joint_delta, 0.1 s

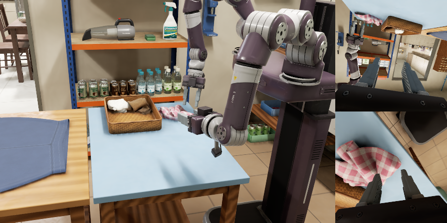R joints 15 29 43 121 -42 -25 -34, 310 -188 867, 18 25 -95, -85 52 -3, 44. L joints 32 61 15 91 -111 -84 12, 446 184 981, 21 -96 -18, 98 22 0, 50. Torso joints 774. Base. Camera 756 1064 1398, -24 -89 -40, -97 25 3

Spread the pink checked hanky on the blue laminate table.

R509506506497491495486500 L489527486463469466518500 B500500500
